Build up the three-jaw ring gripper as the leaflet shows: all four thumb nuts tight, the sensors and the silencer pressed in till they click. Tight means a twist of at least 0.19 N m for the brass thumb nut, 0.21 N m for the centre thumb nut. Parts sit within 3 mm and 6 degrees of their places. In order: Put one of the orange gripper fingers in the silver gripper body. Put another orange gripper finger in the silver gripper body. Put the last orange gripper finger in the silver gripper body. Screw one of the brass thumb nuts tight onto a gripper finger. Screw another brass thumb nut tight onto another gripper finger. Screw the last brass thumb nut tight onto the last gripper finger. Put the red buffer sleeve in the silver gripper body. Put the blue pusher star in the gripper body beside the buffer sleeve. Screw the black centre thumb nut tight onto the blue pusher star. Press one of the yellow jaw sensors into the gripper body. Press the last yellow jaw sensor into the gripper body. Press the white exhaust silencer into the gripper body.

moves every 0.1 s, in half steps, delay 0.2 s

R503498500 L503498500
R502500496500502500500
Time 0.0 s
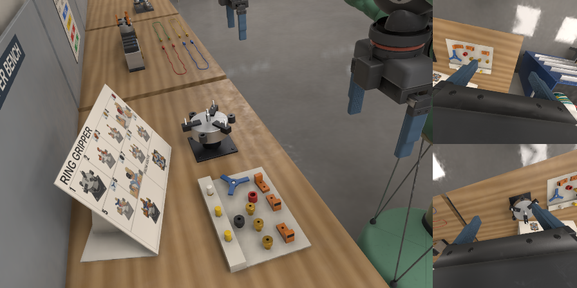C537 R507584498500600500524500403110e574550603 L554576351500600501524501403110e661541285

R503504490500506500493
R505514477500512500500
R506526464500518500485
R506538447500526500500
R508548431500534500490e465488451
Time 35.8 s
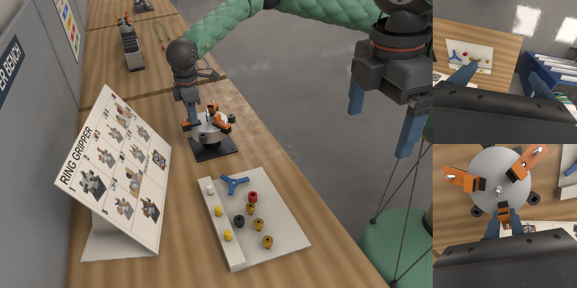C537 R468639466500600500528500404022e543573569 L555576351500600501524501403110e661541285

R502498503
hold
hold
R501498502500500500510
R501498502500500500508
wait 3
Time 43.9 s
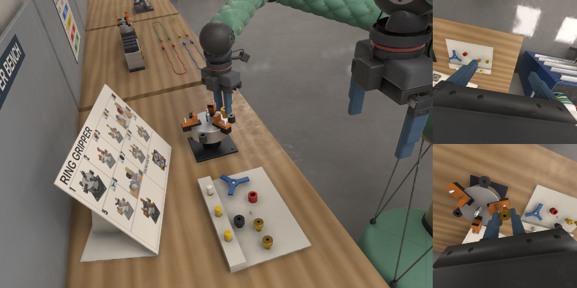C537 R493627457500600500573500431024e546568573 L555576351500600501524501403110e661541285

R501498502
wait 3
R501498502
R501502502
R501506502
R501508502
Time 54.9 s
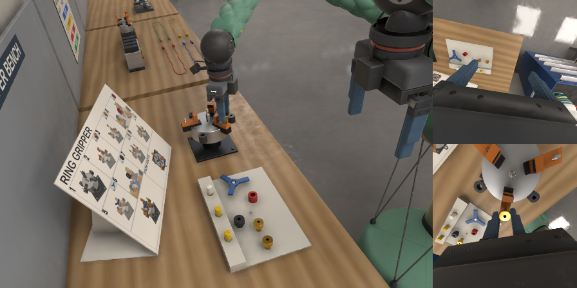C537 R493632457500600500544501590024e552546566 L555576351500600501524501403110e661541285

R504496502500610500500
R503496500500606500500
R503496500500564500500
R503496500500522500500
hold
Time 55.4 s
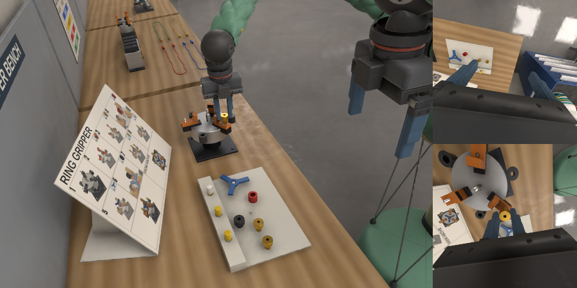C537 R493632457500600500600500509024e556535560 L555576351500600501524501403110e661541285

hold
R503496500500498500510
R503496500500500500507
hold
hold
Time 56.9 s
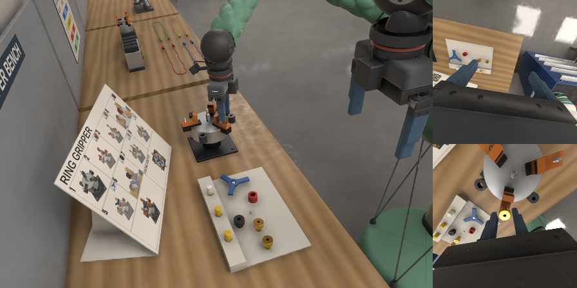C537 R493631457500600500519500598031e552547566 L555576351500600501524501403110e661541285

R501498502500390500500
R504498502500390500500e484536499
R502498503500390500500
R501496502499390498500e486532498
R501498502499390498500
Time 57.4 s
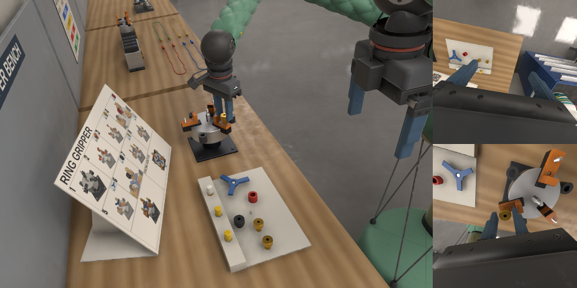C537 R493632457500600501425499566031e549556569 L554576351500600501524501403110e661541285

R502498503500388500500e486532498
R502498503498388501500
R501496502500390500500e488530496
R501498502500390500500e489524491
R503498500500388500500
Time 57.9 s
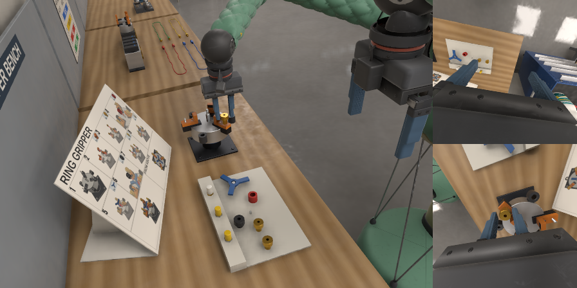C537 R493632457500600500405500468031e547563572 L555576351500600501524501403110e661541285

R502498503500390500500
R501496504500392500500e488526494
R501498504499390498500
R501496502500388500500e489524491
R501500502500388500500
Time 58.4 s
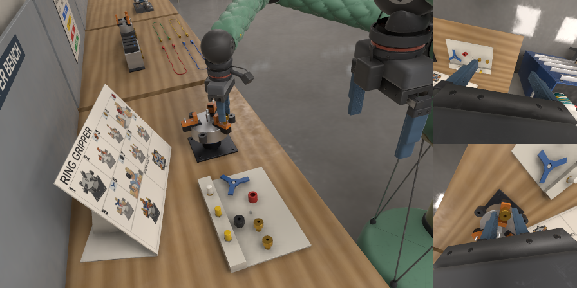C537 R493631457500600500479500402031e545569573 L554576351500600501524501403110e661541285

R503496500500388500500e490520490
R502498503500414500500
R502496503500460500500
R501498502500490500500
R503498500
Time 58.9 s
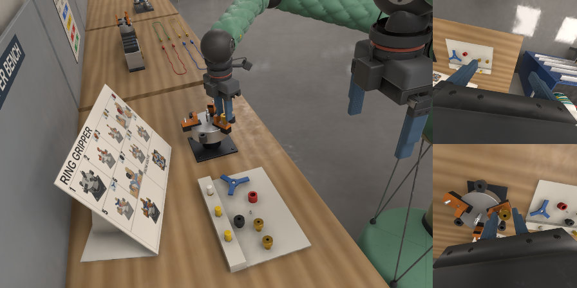C537 R493632457500600500564500423031e544573573 L555576351500600501524501403110e661541285

R503498500500500500469
hold
hold
hold
hold
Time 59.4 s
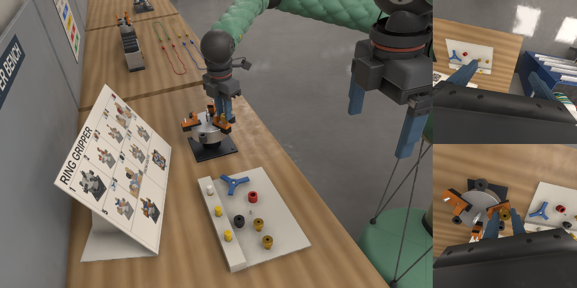C537 R493632457500600500566500425025e544573573 L555576351500600501524501403110e661541285

hold
R502498503500526500500
R502498503500570500500e496492488
R502498503500602500500
R504498502500610500500
R504498502500610500500e498486487
R504498502500612500500
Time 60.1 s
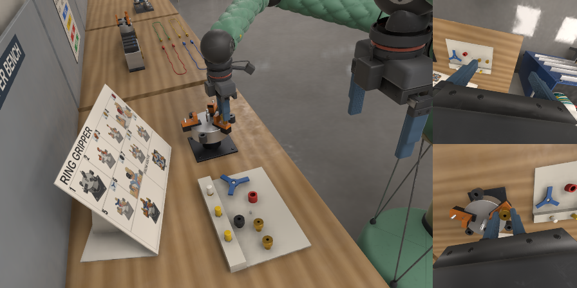C537 R493632457500600500526500403024e545571573 L555576351500600501524501403110e661541285

R504498502500610500500e498486487
R504496502500610500500
R504496502500610500500e498484484
R504496502500610500500
R504496502500612500500e498482484
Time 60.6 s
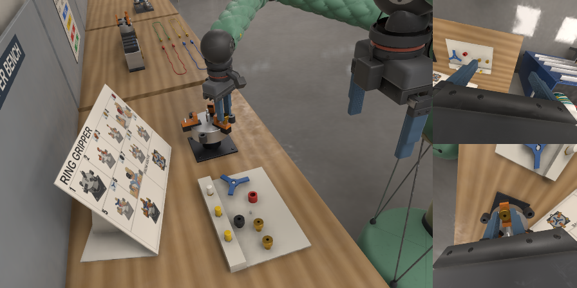C537 R493632457500600500430500429024e546566572 L555576351500600501524501403110e661541285

R503496500500612500500
R503496500500612500500e499480481
R504496502500612500500
R504496502500610500500e499482481
R502496503500612500500
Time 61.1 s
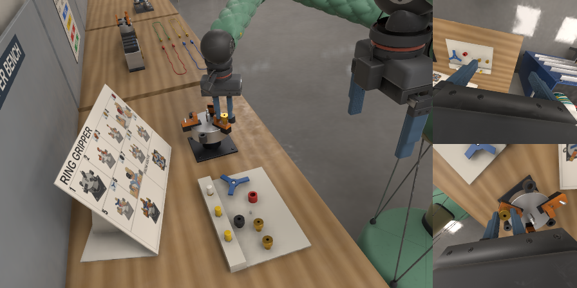C537 R493632457500600500403500525024e548560571 L555576351500600501524501403110e661541285

R504496502500612500500e501474477
R504496502500610500500
R503496500500610500500
R503496500500612500500e500474473
R502496503500610500500
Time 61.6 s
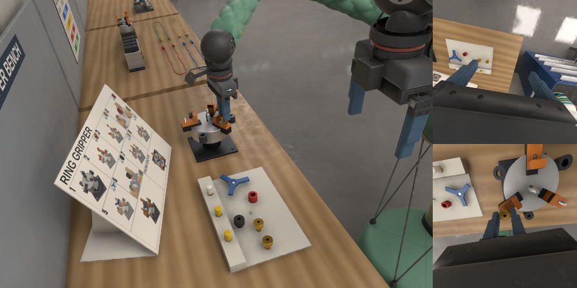C537 R493632457500600500473500596024e550552569 L555576351500600501524501403110e661541285

R502496503500608500500
R502496503500608500500e504472470
R504496502500610500500
R504496502500612500500
R504496502500610500500e505468465
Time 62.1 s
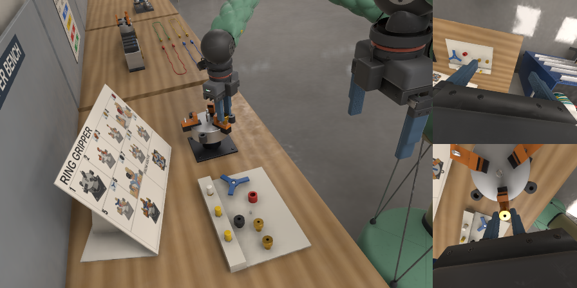C537 R493632457500600500569500572024e553543565 L555576351500600501524501403110e661541285

R502496503500586500500
R502496503500542500500
hold
hold
R504496502500500500510
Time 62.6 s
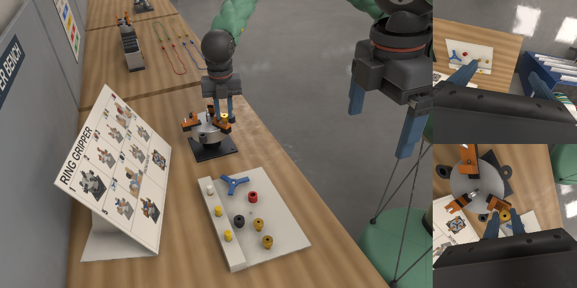C537 R493632457499600500600501499024e556535560 L555576351500600501524501403110e661541285

R504496502500500500507
hold
hold
R501498502500492500500
R500498503500454500500
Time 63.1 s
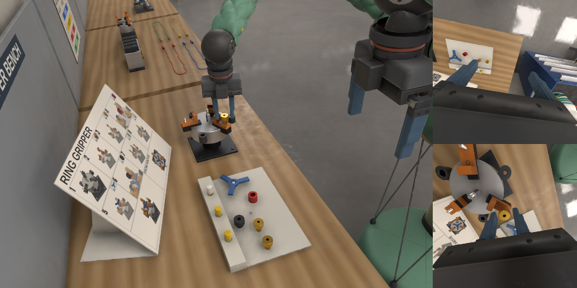C537 R493632457499600500600501499031e556535560 L555576351500600501524501403110e661541285

R500498503500412500500
R500498503500392500500e475548510
R502498503500388500500
R504498502500388500500e479542505
R502498503500390500500
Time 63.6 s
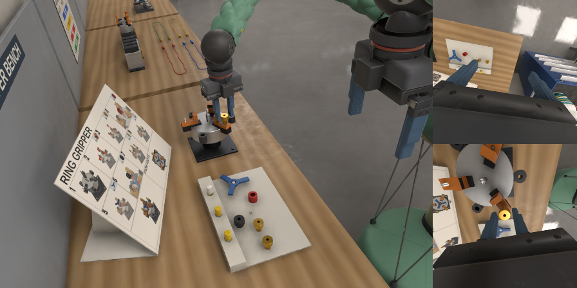C537 R493632457500600500586500551031e554541563 L554576351500600501524501403110e661541285

R501498502500390500500
R501498502500390500500e481540501
R502498503500390500500
R502496503500390500500
R502498503500390500500e483534497
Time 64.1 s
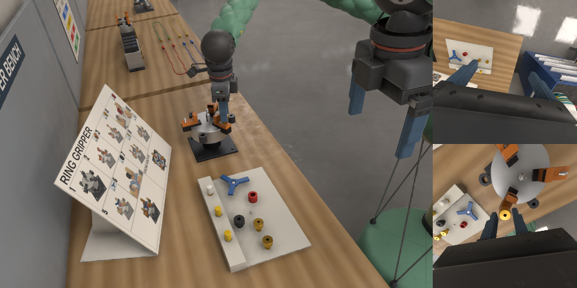C537 R493632457500600500498500600031e550550567 L555576351500600501524501403110e661541285

R501498502500390500500
R501496502499390498500
R501498502499390498500e486534498
R502498503500392500500
R502498503498388501500e488528496
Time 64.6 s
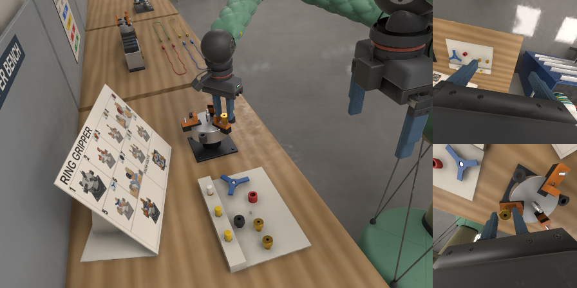C537 R493631457500600500412500548031e548559570 L555576351500600501524501403110e661541285

R502498503500390500500
R501496502500388500500
R501498502500388500500e487530492
R501498502500388500500
R501498502500390500500e490522493
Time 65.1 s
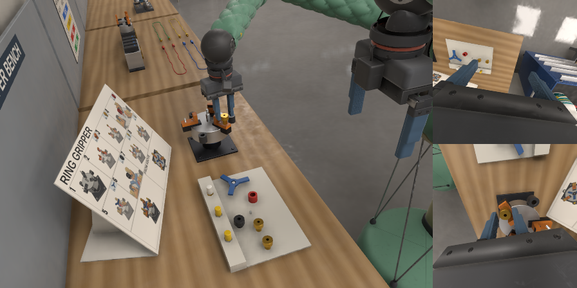C537 R493631457500600500414500450031e546565572 L555576351500600501524501403110e661541285

R502500503500388500500
R502496503500388500500
R502498503500390500500e490524493
R501498502500390500500
R501496502500398500500
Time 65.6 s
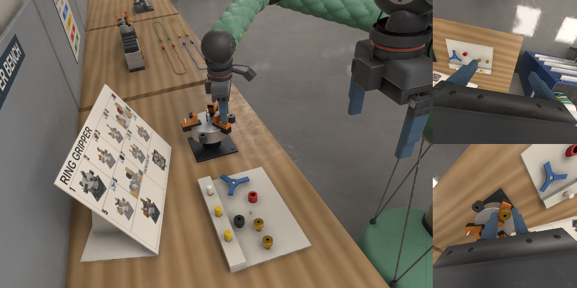C537 R493632457500600500501500400031e545571573 L555576351500600501524501403110e661541285

R501498502500438500500
R502498503500478500500
hold
R503496500500500500469
hold
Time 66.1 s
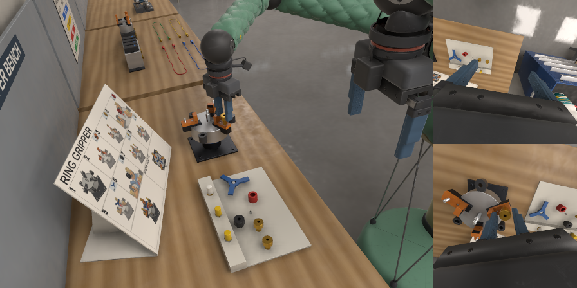C537 R493632457500600500565500424031e544574573 L554576351500600501524501403110e661541285

hold
hold
R501498502500508500500e495500489
R501498502500546500500e496492488
R501498502500588500500
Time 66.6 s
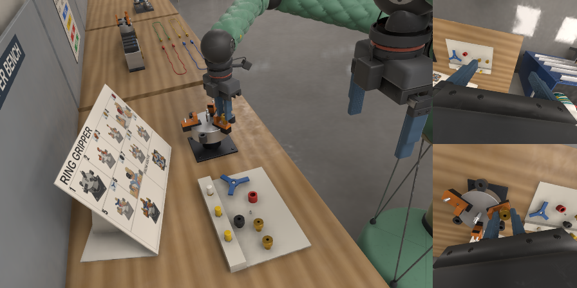C537 R493632457500600500565500424024e544574573 L555576351500600501524501403110e661541285

R501498502500606500500e497492490
R501498502500610500500
R501498502500612500500e499484488
R501498502500610500500
R501498502500610500500e498486487
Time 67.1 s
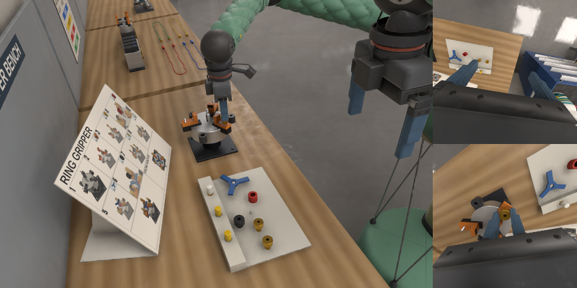C537 R493632457500600500495500400024e545570573 L555576351500600501524501403110e661541285

R502498503500612500500
R502498503500612500500e500482486
R502498503501610502500
R502498503501612502500
R502498503500610500500e498484484
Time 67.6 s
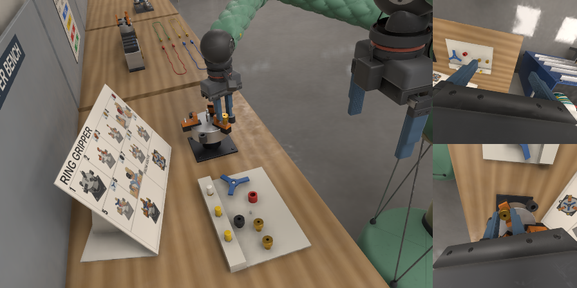C537 R493632457500600500412500453024e546565572 L555576351500600501524501403110e661541285

R502496503500610500500
R502496503500610500500e499480481
R502496503500612500500
R502496503500608500500e499478478
R504496502500608500500
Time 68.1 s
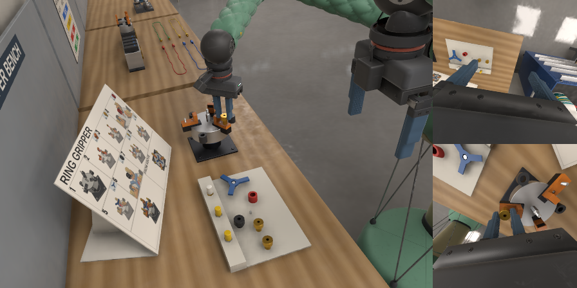C537 R493632457500600500416500554024e548558570 L555576351500600501524501403110e661541285

R504496502500612500500
R504496502500610500500e500476476
R504496502500610500500
R504496502500612500500e502472472
R504496502499610498500
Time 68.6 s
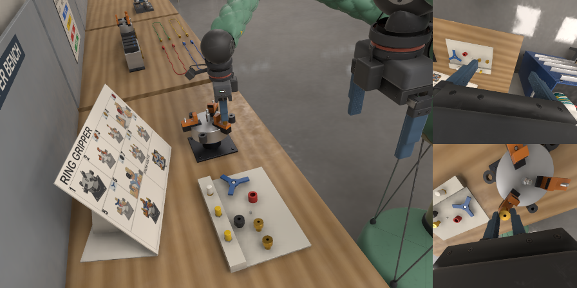C537 R493632457499600500503500600024e550550568 L554576351500600501524501403110e661541285

R504496502499610498500e504472470
R504496502500610500500
R504496502500612500500
R503496500500600500500
R503496500500566500500
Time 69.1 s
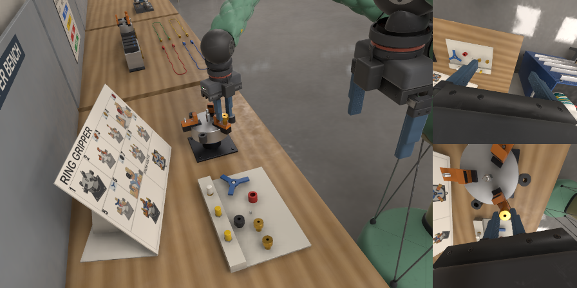C537 R493632457500600500589500546024e554540563 L555576351500600501524501403110e661541285

hold
R503496500499504498500
hold
hold
R503496500500498500510
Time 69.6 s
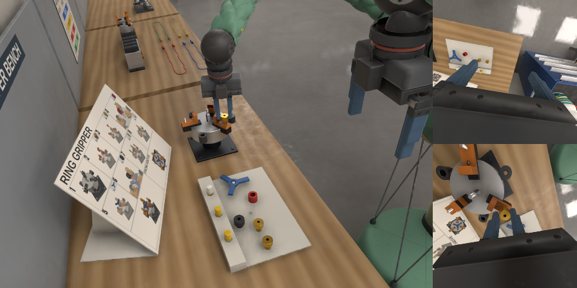C537 R493632457500600500600500499024e555536561 L555576351500600501524501403110e661541285

R503496500500498500508
hold
hold
R501498504500492500500
R501498504500454500500e486522498
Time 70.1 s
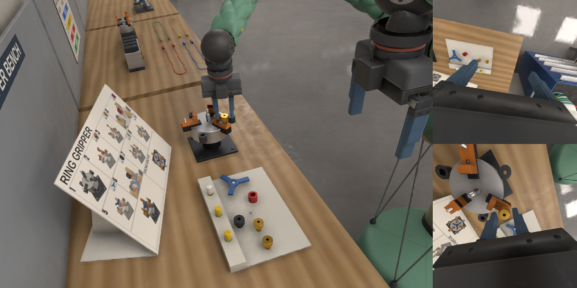C537 R493632457500600500600500499032e555536561 L555576351500600501524501403110e661541285

R502498503500412500500
R502498503500394500500
R501498502500390500500e477546509
R501498502499388498500
R502496503499388498500e480542507
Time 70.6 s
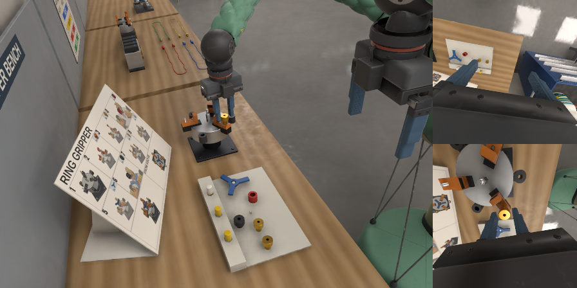C537 R493632457500600500586500551032e553542564 L555576351500600501524501403110e661541285

R502498503498390501500
R503498500498390501500
R501498502500388500500e483538500
R502498503500388500500
R501496502500388500500e486532498
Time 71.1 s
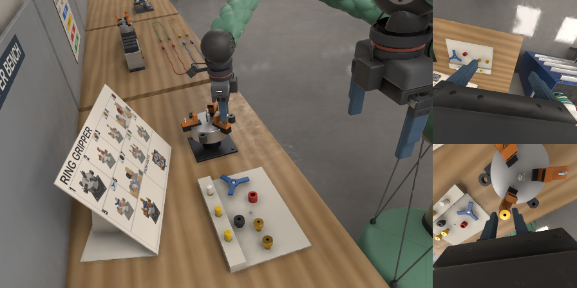C537 R493632457500600500499500600032e550551568 L555576351500600501524501403110e661541285

R502500503500392500500
R501498502500392500500e486532498
R502498503500390500500
R502496503500388500500e486532498
R501498502499388498500
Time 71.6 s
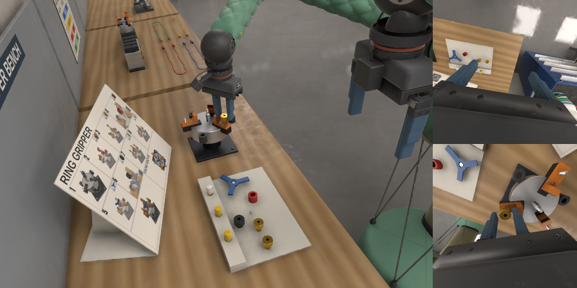C537 R493632457500600500413500549032e548559570 L555576351500600501524501403110e661541285

R501498502499390498500e488526494
R501498502500390500500
R503496500498392501500
R502498503500388500500e489526495
R501498504500388500500
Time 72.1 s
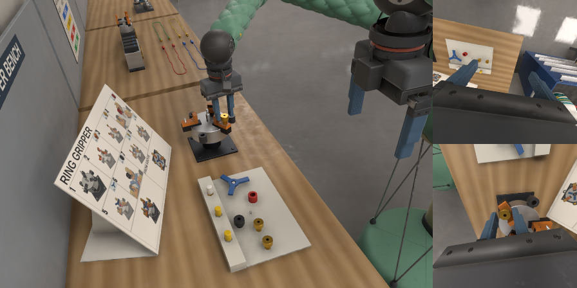C537 R493632457500600500414500450032e546565572 L555576351500600501524501403110e661541285

R501496502500390500500
R502498503500388500500e490524493
R502498503500390500500
R501496502500388500500
R501498502500396500500e489520488
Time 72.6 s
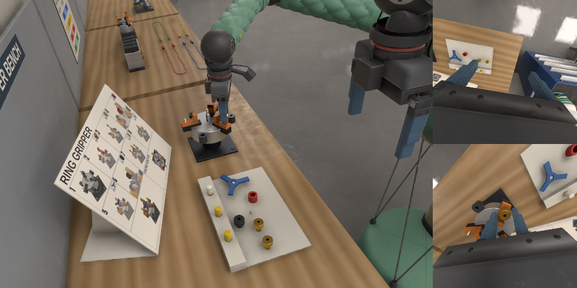C537 R493632457500600500500500400032e545571573 L555576351500600501524501403110e661541285

R501498502500436500500
R504498502500478500500
R504498502
R501496502500500500468
hold
